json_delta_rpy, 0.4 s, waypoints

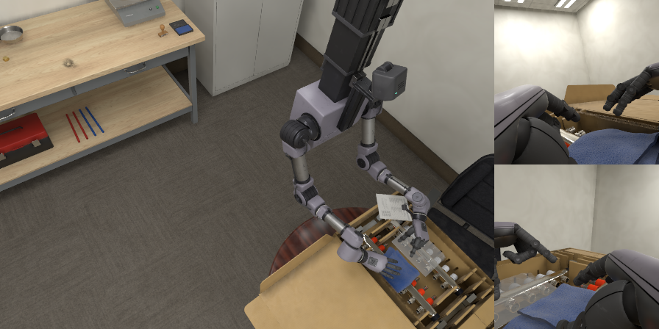R 595 -53 150, 8 66 -74, 89 29 35, 65, tips 21 34 125, 26 102 125, 5 127 121, -19 131 110, -43 116 93. L 620 75 160, 18 -61 -77, -81 35 -47, 66, tips 15 9 124, 25 -101 126, 5 -43 74, -11 -40 66, -27 -38 60. Base. Camera 689 -1030 1735, -44 38 -82, 57 82 8

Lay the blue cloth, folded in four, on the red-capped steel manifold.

{"right": {"position": {"x": -0.1, "y": 0.1, "z": -0.1}, "thumb": {"thumb_x": 0.1, "thumb_y": -0.1, "thumb_z": 0.0}, "index": {"index_x": -0.3, "index_y": 0.2, "index_z": -0.1}, "little": {"little_x": 0.0, "little_y": 1.1, "little_z": -1.1}}, "left": {"position": {"x": -6.8, "y": 1.9, "z": -17.3}, "rotation": {"roll": 0.0, "pitch": 0.0, "yaw": -0.5}, "grip": 0.48, "thumb": {"thumb_x": 0.0, "thumb_y": -12.0, "thumb_z": 1.0}, "index": {"index_x": -1.6, "index_y": 16.1, "index_z": 0.1}, "middle": {"middle_x": 0.0, "middle_y": 0.0, "middle_z": 0.1}, "ring": {"ring_x": 0.1, "ring_y": -0.3, "ring_z": 0.2}, "little": {"little_x": 0.1, "little_y": 0.0, "little_z": 0.1}}, "base": {"forward": 0.0, "left": -0.2, "turn_left": 0.0}}
